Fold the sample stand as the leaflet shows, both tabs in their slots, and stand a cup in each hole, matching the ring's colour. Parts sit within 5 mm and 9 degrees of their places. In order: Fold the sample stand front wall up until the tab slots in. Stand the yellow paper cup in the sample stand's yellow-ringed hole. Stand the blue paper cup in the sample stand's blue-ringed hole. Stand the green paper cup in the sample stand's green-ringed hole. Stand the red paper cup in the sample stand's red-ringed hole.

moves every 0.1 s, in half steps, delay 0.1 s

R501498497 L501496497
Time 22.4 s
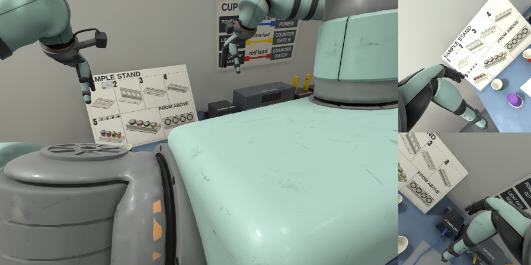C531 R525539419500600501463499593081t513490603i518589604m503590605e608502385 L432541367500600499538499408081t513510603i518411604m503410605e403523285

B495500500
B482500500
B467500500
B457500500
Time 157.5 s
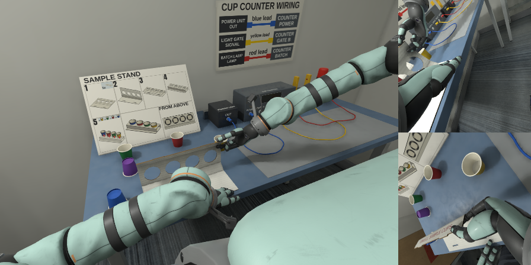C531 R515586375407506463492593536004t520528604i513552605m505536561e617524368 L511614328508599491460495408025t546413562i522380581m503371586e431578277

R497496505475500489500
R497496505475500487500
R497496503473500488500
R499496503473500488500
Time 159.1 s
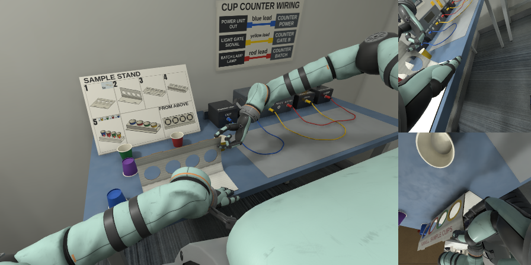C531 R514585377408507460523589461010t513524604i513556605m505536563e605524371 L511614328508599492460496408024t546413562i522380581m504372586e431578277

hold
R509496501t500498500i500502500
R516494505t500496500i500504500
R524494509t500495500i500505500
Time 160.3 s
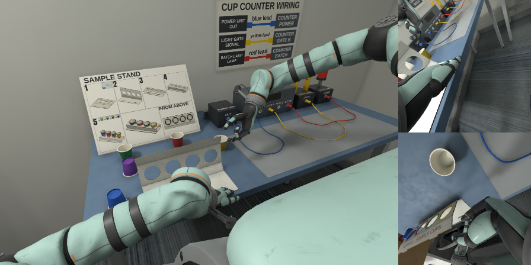C531 R522580380419521446533594487017t513518604i513560605m505536563e605515369 L511614328508599492460496408024t546413562i522380581m504372586e431578277

R504482499526476495500
R504482499528478495500 Lm500516514
R503480501528478495500
R503480501526476495500
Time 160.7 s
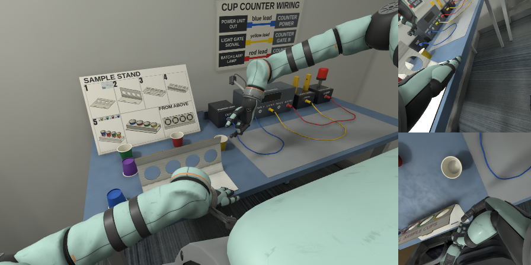C531 R523577380430536438536592513017t513518604i513560605m505536563e603509368 L511614328508599492460496408024t546413562i522380581m504372586e431578277

R504482499526476495500
R501484496528476495500
R496486493528476495500 Lm499516515
R494488494528478495500e477470489
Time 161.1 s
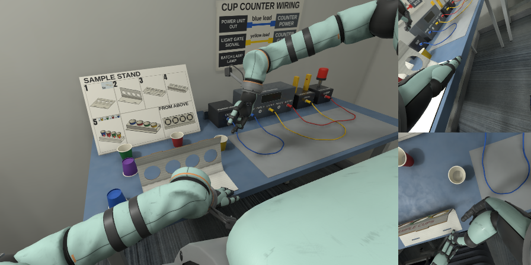C531 R524574380443551436534586538017t513518604i513560605m505536563e601503366 L511614328508599491460495408024t546413562i522380581m504371586e431578277

R494488494527478497500
R493486492527476497500
R495488491528476495500
R495488491528478495500
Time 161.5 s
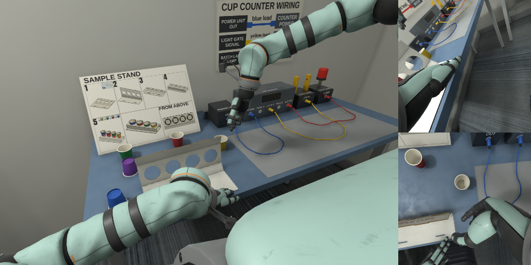C531 R522572379456566439528574561017t513518604i513560605m505536563e598496363 L511614328509599491460496408025t546413562i522380581m504371586e431579277

R493488492526478495500
R493488492526476495500
R493488492528476495500 Lm498517514
R492490490528478495500
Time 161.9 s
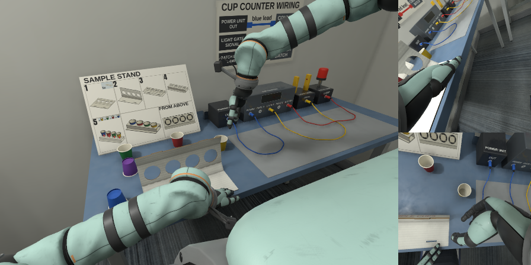C531 R521570378468578446520561577017t513518604i513560605m505536563e595490360 L511614328509599492460496408025t546413562i522380581m504371586e431579277

R492490490526478495500 Lm498516514
R495490491526476495500
R495490491528476495500 Lm499515513
R488494489527478497500e473474477
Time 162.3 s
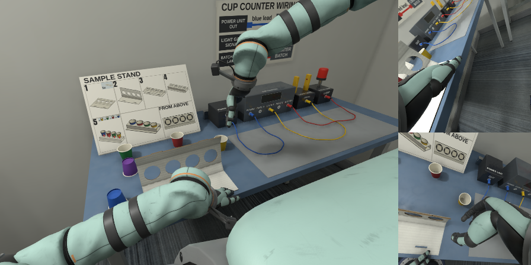C531 R520569377479589459506543590017t513518604i513560605m505536563e591485356 L511614328508599492460496408024t546413562i522380581m504371586e431578277

R483498487527478497500e465478478
R482500485528476495500
R482502485528476495500
R480504486526478495500
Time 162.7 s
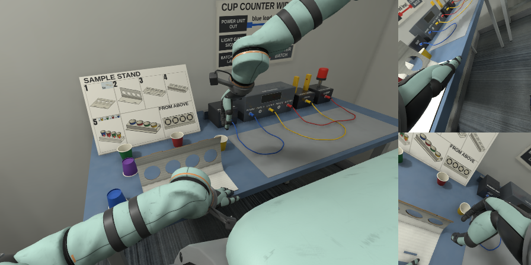C531 R517568374489597478488521597017t513518604i513560605m505536563e585479351 L511614328508599491460495408025t546413562i522380581m504371585e431578277

R482504485526478495500 L501508496
R482504485527476497500e468498487
R482504485527478497500e476506498 Lm498516514
R487502487522482497500
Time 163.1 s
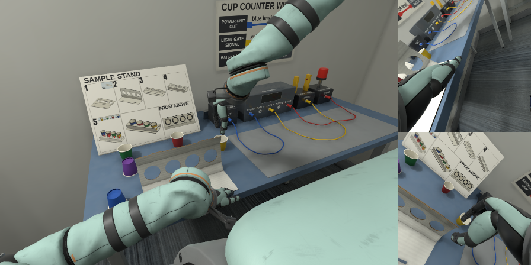C531 R512570372495600497471502596017t513518604i513560605m505536563e577477346 L511614328508599491460495408025t546413562i522380581m504371585e431578278

R490500491514486497500
R494500496508494499500
R499498498 Lm499516514
R502498499500500500500
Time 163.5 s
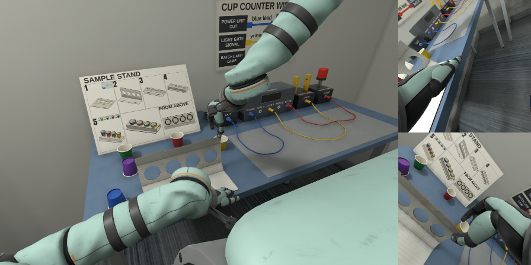C531 R510571370497600509461491592017t513518604i513560605m505536563e573477345 L511614328508599491460495408025t546413562i522380581m503371585e431579278

hold
Ri500501500
Rt513506501i500507501m500500502
Rt533521494i500526498m498510527
Rt542538481i504545488m497547543
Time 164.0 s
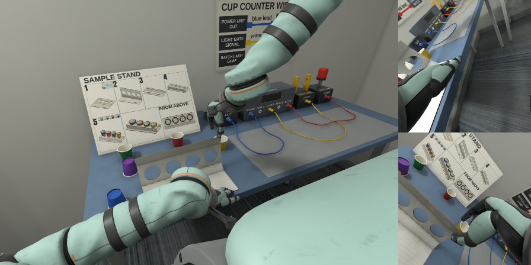C531 R510571370497600509461491592018t515519605i513562605m505536563e573477345 L511614328508599491460495408025t546413562i522380581m503371585e431578278

Rt531550468i508549478m498584524
Rt503552462i507529483m500582495
Rt488536474i506513490
Rt490514490i503505495m501510493
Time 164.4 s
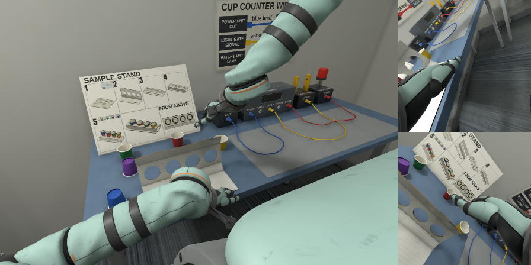C531 R510571370497600509461491592031t561561581i518610591m502598605e573477345 L511614328508599491460495408025t546413562i522380581m503371585e431578278

Rt496501502i501488508m501495504
Rt500490510i498443512m500456518
Rt494482516i495421485m501420497
Rt482475517i496438459m501421463
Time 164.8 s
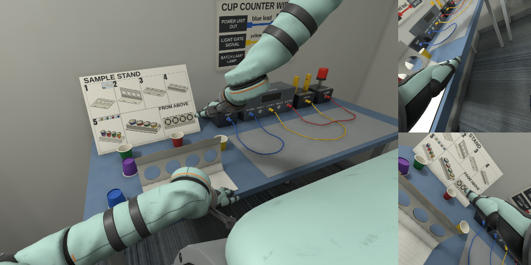C531 R510571370497600509461491592010t551582568i521597597m504612599e573477345 L511614328508599491460495408025t546413562i522380581m503371585e431578278

Rt479479513m500453451
Rt484488506
Rt489488504
Rt493489503i499501497m500500494
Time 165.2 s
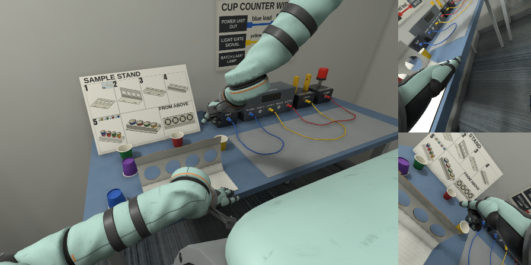C531 R510571370497600509461491592000t539568583i518536560m504533563e573477345 L511614328508599491460495408025t546413562i522380581m503371585e431579278

Rt495489498m500501496
R497500497t500491499i499501498m500501497
R489504493503500501500t499496500
R480506492t500498500
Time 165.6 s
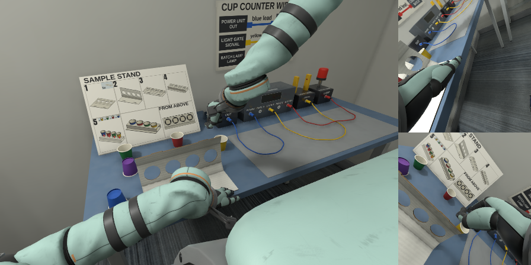C531 R509571370497600509461491592000t531557586i517536556m505534554e573477345 L511614328508599491460495408025t546413562i522380581m503371586e431578278

R475508489503500501500t499499500i500500499
R473510488505500503500t498499500i500499499 Lm500516514
R471510489
R471510489503500503500
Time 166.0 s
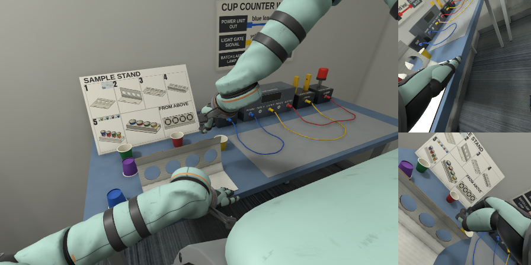C531 R504573368496599511462488592000t530556586i517536554m505534554e567480344 L511614328508599491460495408025t546413562i522380581m504371585e431579278

R473512488505500503500
R475512487 Lm499516514
R475510487503500501500
R473508488503500503500
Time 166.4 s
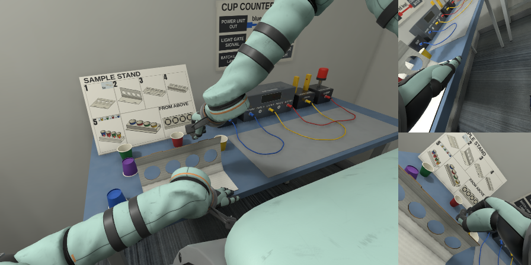C531 R497576366495599514462485591000t529555586i516535554m505534554e560483343 L511614328508599491460495408025t546413562i522380581m504371585e431579278

R473510488505500503500
R482516491
R492522494
R499520498
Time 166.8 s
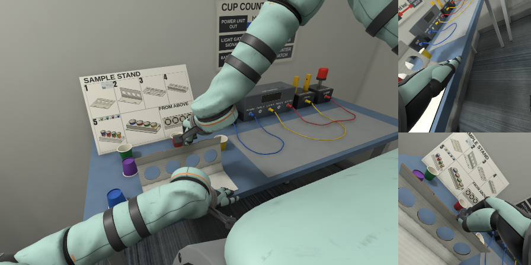C531 R492579364494598517462482591000t529555586i516535554m505534554e553486341 L511614328509599491460495408025t546413562i522380581m504371585e431579278

R502514499
R502506499 Lm498516514
hold
hold
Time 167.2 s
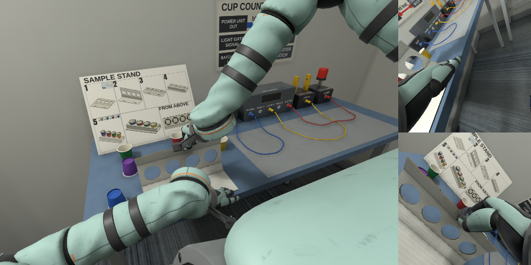C531 R491583363494598517462482591000t529555586i516535554m505534554e552489342 L511614328509599491460495408025t546413562i522380581m504371586e431579278

hold
hold
R504498501
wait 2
R503498501 Lm499516515
